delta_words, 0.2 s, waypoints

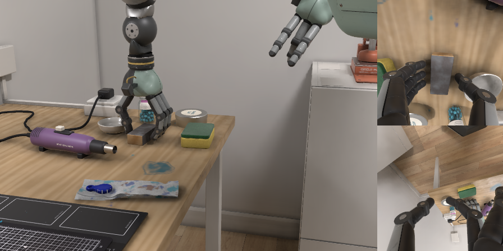R 243 170 1054, -32 93 19, -50 1 -87, 23, tips 0 -21 145, 23 102 129, 0 19 147, -23 103 129. L -109 340 1034, 0 100 0, -94 0 35, 58, tips 0 39 145, 23 -37 147, 0 -37 146, -23 -37 147. Camera 366, 0 31 95, 100 1 0

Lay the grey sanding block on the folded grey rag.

R right 0 tipaway 0 close 1t500500500i500500500m500500500r500500500 L left 1 down 3 close 11t500494500i500506500m500506500r500507500
